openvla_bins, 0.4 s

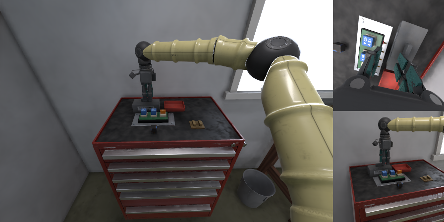R -105 -83 709, 0 85 52, -3 -52 85, 44. Camera 415, 0 -85 -53

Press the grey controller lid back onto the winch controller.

113 114 157 128 128 128 101
